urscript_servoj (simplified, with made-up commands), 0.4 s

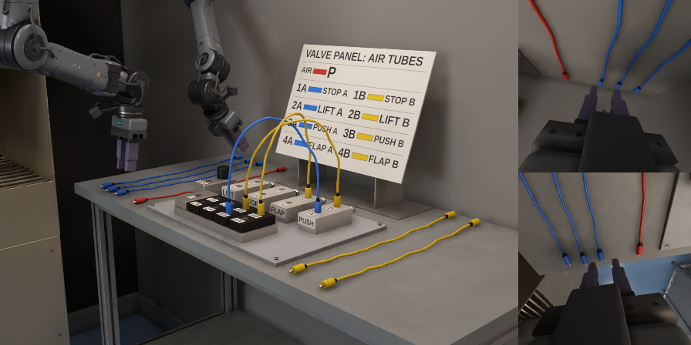R joints -9 9 -71 89 20 -84 4, 107 23 80, -9 -10 -99, 74 -67 0, 28. L joints 40 38 -106 86 -30 -70 -9, 355 307 76, 39 46 -80, -76 65 1, 28. Torso joints 744. Base. Camera 638 -1510 472, -12 96 -25, 99 12 -1
right: servoj([-0.1527, 0.1651, -1.2313, 1.5491, 0.3405, -1.4600, 0.0678])
right: rq_move(178)
left: servoj([0.7057, 0.6673, -1.8495, 1.5060, -0.5237, -1.2301, -0.1648])
left: rq_move(178)
set_torso([0.744])
set_base([0.000, 0.000, 0.0000])

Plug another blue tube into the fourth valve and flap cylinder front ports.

right: servoj([-0.1145, -0.0199, -1.1574, 1.2905, 0.3039, -1.5880, 0.0534])
left: servoj([0.7458, 0.5179, -2.0823, 1.3186, -0.3532, -1.3745, -0.1475])
set_base([0.000, 0.000, -0.0001])
